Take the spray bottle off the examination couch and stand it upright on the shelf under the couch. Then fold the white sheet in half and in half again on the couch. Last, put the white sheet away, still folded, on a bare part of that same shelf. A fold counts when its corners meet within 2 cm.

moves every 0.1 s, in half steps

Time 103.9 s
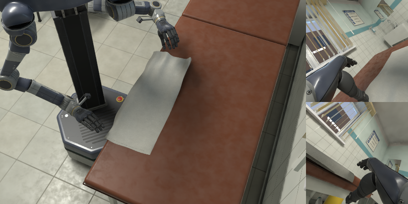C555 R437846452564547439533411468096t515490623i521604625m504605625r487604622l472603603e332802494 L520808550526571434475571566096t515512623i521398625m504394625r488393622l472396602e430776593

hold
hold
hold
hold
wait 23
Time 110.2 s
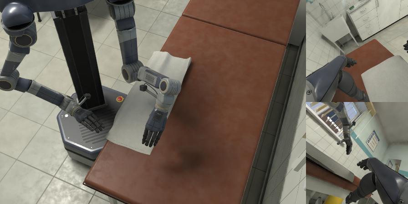C555 R437846451564547439533412467096t515490623i521604625m504605625r487604622l472603603e332802494 L497815430487599506536499593096t515512623i521396625m504394625r488393622l472396602e478802504

hold
L501498503498500499500
L499498502
hold
hold
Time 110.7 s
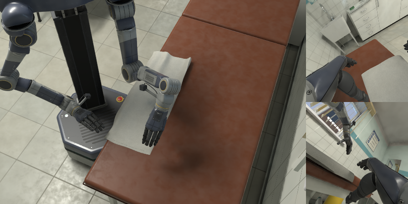C555 R437846451564547439533412467096t515490623i521604625m504605625r487604622l472603603e332802494 L497815430487599505536500593096t515512623i521396625m504394625r488393622l472396602e478802505

hold
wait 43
R494510501 L494530501500502500500
R492520502 L491562499
R503516499 L491570496500502500500
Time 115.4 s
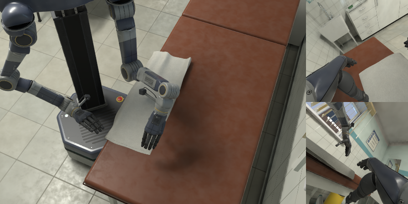C555 R436849451564547439533412468096t515490623i521604625m504605625r487604622l472603603e332802494 L496824430487599505537500593096t515512623i521396625m504394625r488393622l472396602e477804507

R513506495 L494562494
R520500492e513506495 L496552495
R523496491 L498540496
R523494491 L498532499
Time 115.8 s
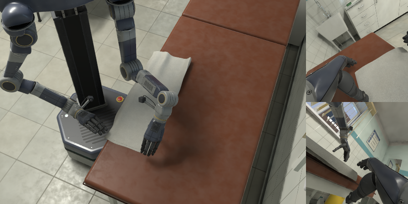C555 R441849449564547439533411467096t515490623i521604625m504605625r487604622l472603603e336804493 L496835429487599506537500593096t515512623i521396625m504394625r488393622l472396602e475805510

R521494490 L499526502
R522494493 L501524503
R522496493 L501524503
R523494491 L499524502
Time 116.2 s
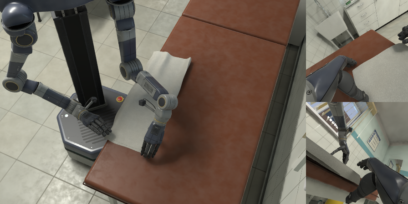C555 R446848447564547439533412467096t515490623i521604625m504605625r487604622l472603603e339806494 L496840429487599505537500593096t515512623i521396625m504394625r488393622l472396602e475806512

R523494491 L499522502
L499512502
R503498499
hold
hold
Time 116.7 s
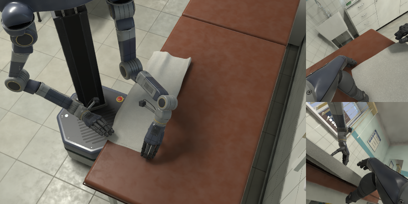C555 R448847446564547439533412468096t515490623i521604625m504605625r487604622l472603603e341807495 L496842429487599504537502593096t515512623i521396625m504394625r488393622l472396602e475806513

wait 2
Rt500503501i500498501m500498500r500499500 Lt500496502i500501501m499502501r500502500l500501501
Rt500508501i500493501m500494500r500496500l500498501 Lt500489502i500504501m499506501r500505500l500503502
Ri500494501 Li500505500
Ri500499499m500494500r500496500 Lt500491501i500505500r500504500l500503501
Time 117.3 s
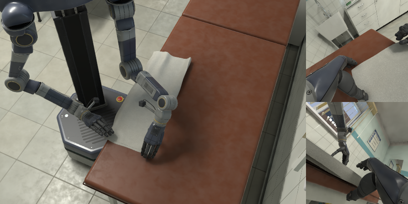C555 R448847446564547439533411468086t515497625i521596627m504600625r487601622l472602604e341807495 L496842428487599504537501593095t515507624i521400626m504395625r488398622l472398604e475806512

Rt500503499i500504498m500494500r500496500 Lt500493501i500504500r500504500l501503502
Rt500504500m500494500r500496500 Lt499493500i500505500m500506500r500504500l500501501
Rt500505500i500508498m500495500r500496500l500503499 Li500505500m500502501r500504500l500499500
Rt500506500i500509497m500495500r500496500 Lt499493501i500504500r500504500l500502501
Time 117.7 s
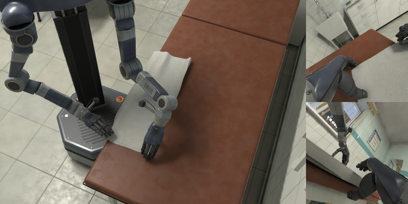C555 R448847446564547439533411468079t515501624i521597627m504593625r487596622l472602603e341807495 L495842428487599504537501593087t516503624i521407625m504395624r488402622l472400605e475806512

Rt500505500m500495500r500496500 Lt499498501i500504500r500505500l500504502
Rt500505500m500495500r500496500 Li500505500m500502501r500505500
Rt500505500m500495500r500495500 Lr500505500l500503501
Rm500495500r500495500 Lt500501500i500505500r500505500l501504502
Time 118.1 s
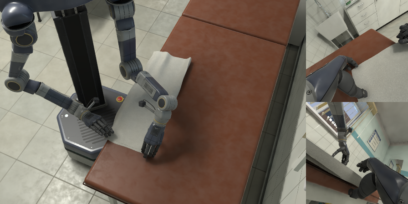C555 R448847446564547439533411468071t515507624i520600626m504586625r487591622l472604602e341807495 L496842428487599504537501593084t515502625i521412625m505395625r488409622l472405607e475806512

Rt500504500m500495500r500495500 Li500505500m499501500r500505500l500502501
Rt500504500m500495500r500495500 Li500505500r500505500l500507502
Rt500504500m500495500r500495500 Li500505500r500505500l500509502
Rt500503500m500495500r500495500 Li500505500r500505500l500506501
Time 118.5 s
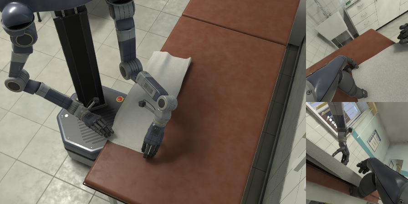C555 R448847446564547439533411467063t515512624i520600626m504580625r487584622l472604602e341807495 L495842428487599504537501593081t515503625i521418625m504395625r488415622l472413609e475806512

Rt500503500m500495500r500495500 Li500505500r500505500l500505500
Rt500503500m500495500r500495500 Li500505500r500505500l500504500
Rm500495500r500495500 Li500505500r500505500l500504500
Rt500502500m500495500r500495500 Li500505500r500505500l500504500
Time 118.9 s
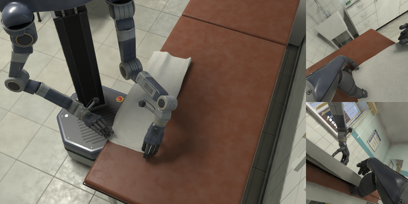C555 R448847446564547439533411467056t515515624i520600626m504574625r487578622l472604602e341807495 L495842428487599504537501593078t515503625i521424626m504395625r488421622l472419609e475806512

Rt500502500m500495500r500495500 Li500505500r500505500l500504500
Rt500502500m500495500r500495500 Li500506500r500505500l500504500
Rt500502500m500495500r500495500 Li500506500r500505500l500504500
Rt500502500m500495500r500495500 Li500506500r500505500l500504500
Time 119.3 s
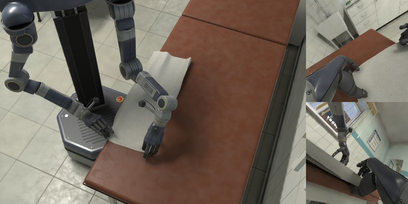C555 R448847446564546439533411468052t515518624i520600626m504569625r488572622l472604602e341807495 L495842428487599504537501593076t515503625i521429626m504395625r488426622l472424609e475806512

Rt500502500m500495500r500495500 Li500507500r500505500l500504500
Rt500497500m500494500r500495500 Li500508500r500506500l500505500
Rt500499500i501503499m500498499r500505500 Lt500490501i500508498m500504501r500492500l500492500
R500504500501500503500t501514497i500496501m500495497r500513500 Lt500475501i500515495m500509501l500491500
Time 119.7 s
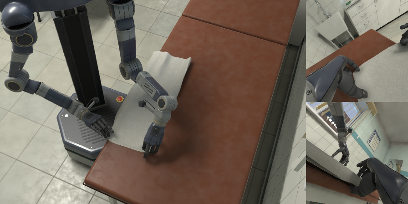C555 R448847446564546439533411468051t515517624i521600626m504567626r488568622l472604602e341807495 L495842428487599504537501593074t515502625i521431627m504397625r488430622l472426610e475806512

Rt502527493i500488502m501491496l500499500 Lt501463498i500521493m500512501r500492499
Rt503531490i500485502m501489496r500506500l500499501 Lt501464497m500513501
Rt502522492i500489501m501487496r500500499 Lt501469495i500509497m500511500r500502500l500502500
R501502503t501510497i500495499m500487496r500497500 Lt502469490i499514497m500518498r500510500l500511500
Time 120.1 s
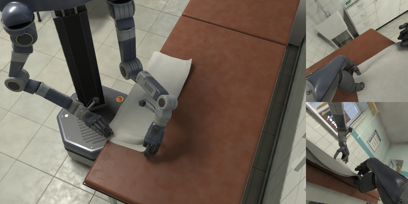C555 R448847446564546438534411468012t517546617i520580629m504566625r488579622l472603603e341807495 L496841429488599505537500593037t516478625i521450621m504403625r488422621l472420609e475806512

Ri500499498m500486496r500496500 Lt502474491i499514497m500519498r500514500l500514500
R500502500t501518494i500488493m501472494r500492500 L499510502t502474491i498514497m500517499r500513500l501513500
R500502500t502519494i500487494m501471494r500485500 Lt501475491i498513495m500510499r500510500l501510500
R498502499t502520492i500492496r500486500 Lt502474491i499514494m500507500r500508500l500508500
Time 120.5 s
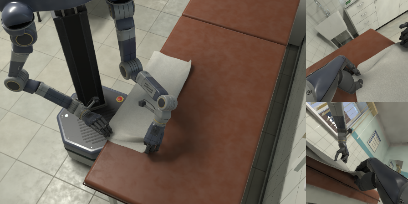C555 R448846446564546438533411468001t516549619i520567624m504564630r488569622l472603603e341806495 L495842429487599505537500593016t516472623i520456623m504425624r488438622l473436610e475806512

R501504498 Lt502474491i498515493m500506500r500507500l500507500
Rt501519490m497473488r500493498 Lt502473490m500505500r500505500l500505500
R506504502r501493497 L500508500t502471489m500505499r500506500l500505500
Ri500499500 Lt503470489m500505499r500506499l500505500
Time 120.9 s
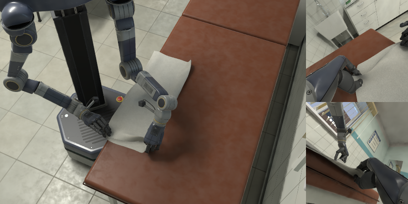C555 R447845446563546438534411469000t517550620i521565623m507563631r487564622l472603603e340806495 L495842429487599505537500593012t516471623i521455624m504432623r488444622l472444610e475806512

R504502501 Lt503470488r500506499
Rt502520489r500495498 L500510500t503470488l500503499
R504500501503500499500i500498499 Lt503470488m500503500
Rt502521489 Lm500503499l500501500
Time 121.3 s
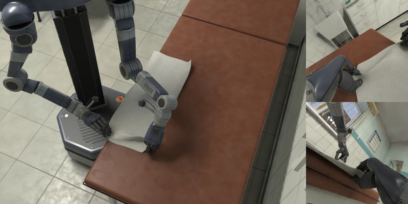C555 R448845446564547438534412468000t517549620i521565623m507561631r487563622l472603603e340806495 L496841429487599505537500593011t516470623i521455624m504433623r487448622l472448609e475806512

R504500501 Lt503469488m500504499r500503499
R503498499 Ll500501500
R504496498t503522488
hold
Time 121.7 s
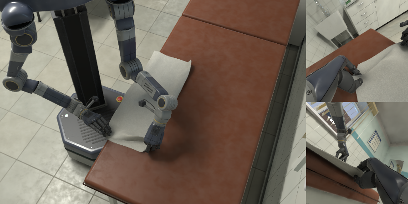C555 R448844446564547439534412468000t516549621i521565623m507561631r487563621l472603603e339806495 L496841429487599506537500593010t516469623i521454624m504434624r487449622l472449609e475806512

hold
Lr501502500
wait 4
Lr500502499
hold
hold
hold
R507476497 L500488500
R509454497 L500464500
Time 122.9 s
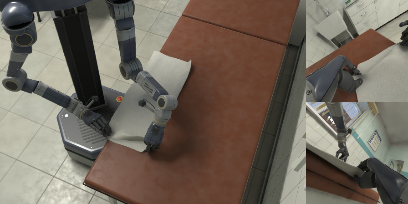C555 R448842446564547439534412468000t517551621i521567624m507559631r487561621l472603603e339806495 L495840429487599506537499593010t516469623i521454624m504434624r487451622l472449609e475806512

R507446497e483492496 L501448498t503469487m500504499r500502500l500501500
R503444499t502517490i500496499m498479489 L499444502
R502446501t500509495i500499500m498482491r500501501 L499444502m500502500
R504450501t499503499i500503501m497484493 L499448502l501501500
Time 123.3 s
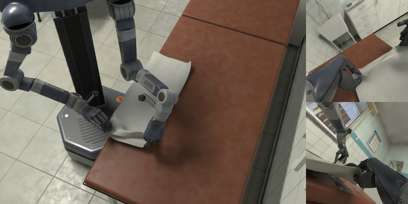C555 R450829445564547439534412467000t517551620i521570624m505557630r488560621l472603603e335804496 L496828429487599505537500593005t515465623i522452625m504438623r487451623l472450609e476804508

R503470499 L499470502r501502499
R500490500m500486493 L500490500
Rr500499500 Lt504475490i497518492
Rt498506497 Lt503483494i498513494m500498501
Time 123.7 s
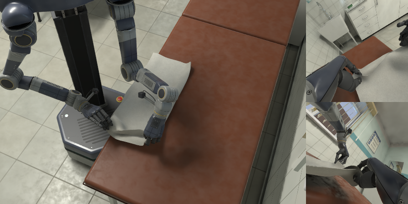C555 R450827445564547439534412467000t518549622i521573625m503552628r488560621l472603603e335804496 L496825428487599505537500593005t514465623i522452625m504438623r487451622l473451609e476804508

Lt502489497i498510496m500496501
hold
hold
R499500504
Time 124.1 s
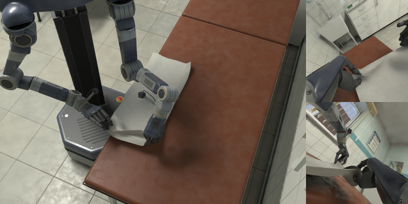C555 R450827445564547439534412467000t518549621i521574625m502551628r488559621l472603603e335804496 L496825429487599505537500593008t514466623i520452625m504435624r487451622l473451609e476804508

L501498503
hold
hold
L499500502
hold
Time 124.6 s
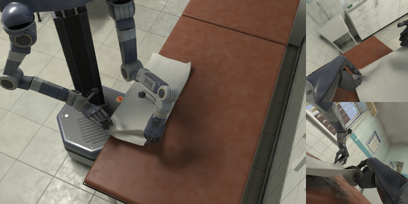C555 R450827445564547439534412467000t518549621i521574625m502551628r488559621l472603603e335804496 L496825429487599505537500593008t514466623i520452625m504435624r487451622l473451609e476804508

R501486498 L502488497
R507462497 L508470491
R511438495 L513452487
R513424495e502502511 L517440482
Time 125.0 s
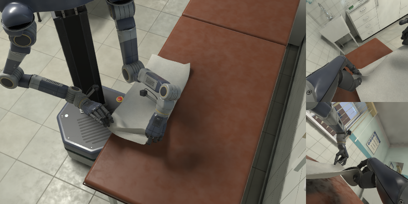C555 R452817444564547439534412467000t518549621i521573625m503550627r488559621l472603603e335804498 L498818426487599505537500593008t514466623i520452625m504435624r487451622l473451609e478802504

R512410496497500498500e505502511 L516424484497500501500
R508398498494500494500t498505498e507504514 L512408489493500503500
R502388497493500493500t498507497i500498499r500499500e510506517 L507394493492500504500r500502499
R499382497491500492500e515508517 L502384497489498505500t503486496i499511496m500501500
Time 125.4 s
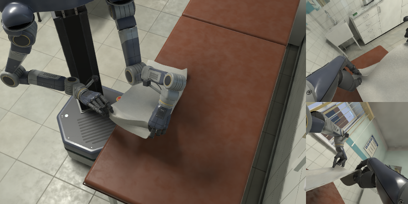C555 R454794443565542437531409471000t519551621i521572625m503549626r488559621l472603603e336805501 L500797423485599500537505593008t514466623i520452625m504435624r487451622l473451609e483795495

R497380498489500488500t499509496i500496499m502492496e522510515 L498378499488498504500t502488496i499510496e512456453
R496380499489500488500t499512494i500495499m502491495r500498500e532514514 L497378501488498504500t503485495i499512495e512450450
R496378499489500488500t499514492i500493499e542516514 L497378498488498504500t503482494i500514494m500502500
R497378498489500488500t499516491i499492499m501490495r500497499e555518508 L498378499487498505500t504478492i500516493m500503499
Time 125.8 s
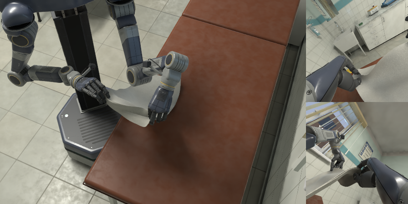C555 R454767442569531434522405478000t521554619i521571624m504547625r488557621l472603603e343808504 L499770422482598490535516592007t512466623i517451625m503436624r487451622l473451609e486784485

R497382498489500488500t499518489i499491498m501490494r500497499 L500382500488500507500t505475490i501518492m501503499e527438463
R496388499488500489500t498517490 L500388500489500505500t506473488i501520491m501504498e543440476
R496394499490500491500i500491498 L498394499491498503500t504476490i498517492m500501500e546444485
R497400501491500492500i500490498m501495497r500499500 L499398502491498503500t504479491i497516493e544442489
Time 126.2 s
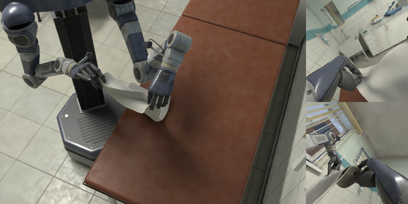C555 R453743441571521432515402486000t521557618i521571624m504541622r488554620l472603603e359811505 L499745422479596483533524591005t514464623i522451625m504437623r487451622l473451609e494770479

R499404502493500493500 L499404502489498505500t504475489i497518492m500501500e537440489
R499418502493500493500 L499418502491498503500t505472487i497519490m500502499e526448491
R498434503494500494500r500499500e565494472 L499434502493500503500t505473488i496518491e526458498
R496444502496500495500e545494451 L499442502494500501500t504477490i497517492m500501499e531462504
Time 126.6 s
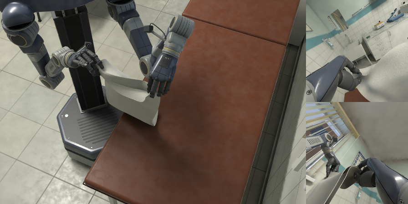C555 R453726441571515432510401490000t521557618i521571625m505542623r488553620l472603603e379811503 L500728422476594477532530590004t514463623i522451625m504437624r487451622l473451609e501759477

R496444502495500497500e541490446 L497444501494500501500t503485494i498514494m500499500e533464508
R498428503494500494500r500499500e557480433 L496428502493500503500t502490496i498511495m500498500e543450515
R498404503494500491500e578464410 L498402503491498503500t503486495i499513494m500499500e556428524
R498390503492500490500e581446391 L501388503489498505500t504482493i500515493m501501499e561412531
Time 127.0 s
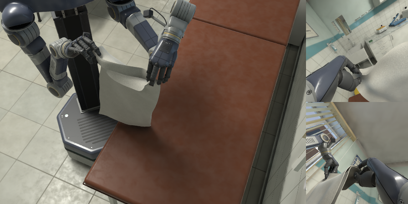C555 R453708441572508431506400494000t521557618i521571625m505542623r488552620l472603603e393806487 L499710421475593472530535589006t514464623i522451625m504436624r487451622l473451609e510746480

R497388505491500492500r500499500e567428379 L501388503489498505500t504479492i497516493m500503500e541408528
R492410497491500492500e524432379 L493412496491498503500t504476490i497518491m500503499e514428512
R486444486494498491500e462446381 L488444485492500502500t505473488i498520490m500504499
R487490487496496495500e430480421 L489488488494500501500t505474488
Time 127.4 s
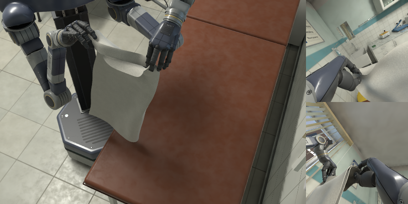C555 R452692440572501431501400500000t521557618i521571625m505542623r488551620l472603603e398792460 L498694419473590466529541587004t514463623i521450625m504437624r487451622l473451609e515731483

R493530503499496497500r500501500e434518484 L495528504t505475489m500502499
R503548521501494498500e445536521 L505550521t505474488i497521490m500503499
R509550533500494500500t498512493i500491498m500496498e450536527 L512552532e518556517
R513554542502492504500t498514491i500490497r500499500e462536539 L517554543503500499500e535554538
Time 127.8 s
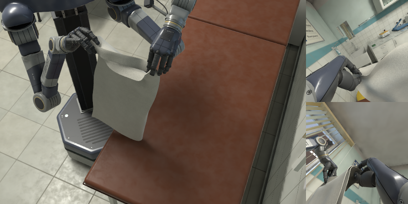C555 R454702444575501434501400500000t521557618i521572625m504541622r488552620l472603603e385797461 L500704424473590466528541586004t514463623i522451625m504438623r487451622l473451609e517740485

R516560552504490505500t498515491m501496498e474540557 L517562553507502497500t505473487e551550561
R519562558504490508500i499489498e477542566 L520566559507502497500e557546577
R519562561504488508500t498511493i499491498m501498498r500501500 L522564563508502498500e554540585
R520560564504488508500t498514491i500489498m501497498 L521562565509502497500e546536586
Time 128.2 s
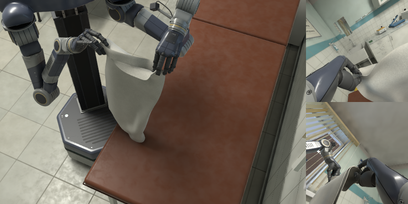C555 R459716457580507441507400497000t521558618i521572625m504542623r488552620l472603603e379806475 L505718436474592471530536588004t514463623i522451625m504438623r487451622l473451609e529750500

R520560564506488509500r501500500 L521564565509502497500e535536584
R519560561506488509500t496506496i500493499m500498499 L521564562509502497500e526538580
R520562559504488508500t495499501i499498500m499500500r500501501 L521564562508502496500e520536581
R520562559504490508500t495498501 L520562564508502496500e512536578
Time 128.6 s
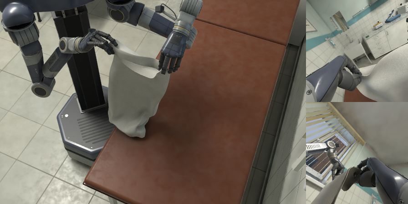C555 R464730471584515448513401494000t521557619i521573625m504542623r488552621l472603603e372811491 L510733450477594477531530590004t514463623i522451625m504438623r487451622l473451609e535759519

R519560561506490509500 L520562564509502497500e507534579
R520560564506488509500 L520562564509502497500e501534578
R519562561504488508500t496500500 L519562561509502497500e497532580
R520562559504488508500 L519562561509502497500e491530578
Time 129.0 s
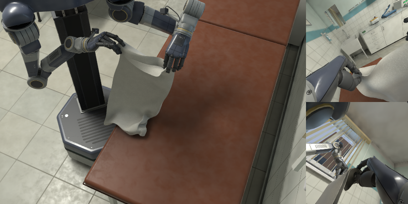C555 R469744484587522456520402492000t520556619i521572625m504542623r488553621l472603603e362812504 L515747464479596483533523592004t514463623i522451625m504438623r487451622l473451609e536766536

R519562561506488509500 L521562562508502496500e485528579
R519560561506488509500 L520560559508502496500e482526577
R520560559504488508500 L520560559508502498500e479522575
R517554553504490508500 L517554553507502497500e476520564
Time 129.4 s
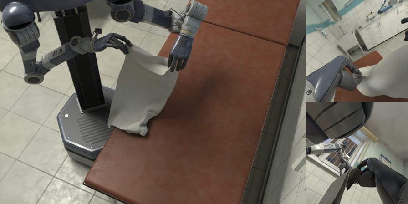C555 R474758498589529464527404490000t520556619i521573625m504542623r488553621l472603603e356811510 L520761477480597489534517592004t514463623i522451625m504438623r487451622l473451609e532772553

R513544545503492507500 L513542545507502497500e479510556
R510536538504494505500t496501499m501500500 L511534537507502497500t505474488e483504547
R509534533504494505500 L509532533t504477489i497518491m501501499e480514533
R504522522t496500500 L506522523504500498500t503484494i498514494m500499500
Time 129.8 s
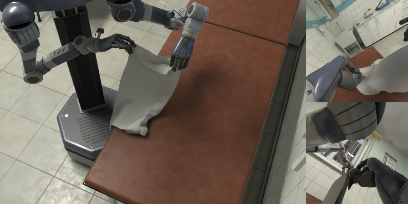C555 R477766506589533469532406489000t521556619i521573625m505543623r488553621l472603603e355810510 L523769485482598492535514593004t513463623i521450625m504437623r487451622l473451609e527775563

R501508510 Lt503490497i498511496m500498501
R499500502500498500500
Rt495501499
hold
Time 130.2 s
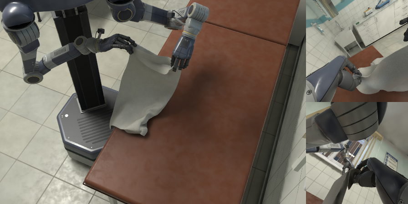C555 R478767506589534470532406489000t522556619i521573625m505543624r488553621l472603603e355810510 L524769486482598494535512593006t513465623i521451625m504436624r487451622l473451609e527775564

Rt495500500
hold
R494498501
L496498502
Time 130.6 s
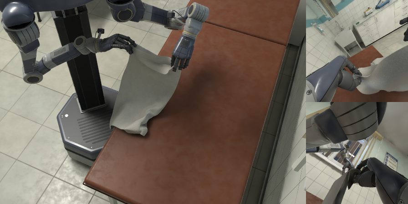C555 R477767506589534470532406489000t522556619i521573625m505543624r488553621l472603603e355810510 L524769486482598494535512593006t513465623i521451625m504436624r487451622l473451609e527775564

hold
hold
L497498501
hold
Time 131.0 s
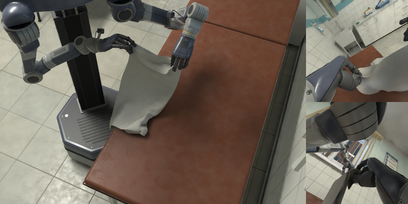C555 R477767506589534470532406489000t522556619i521573625m505543624r488553621l472603603e355810510 L523769486482598494535512593006t513465623i521451625m504436624r487451622l473451609e527775564

hold
hold
R492484487499504497500 L495478487494500501500
R487466472498506496500 L490458472491498503500
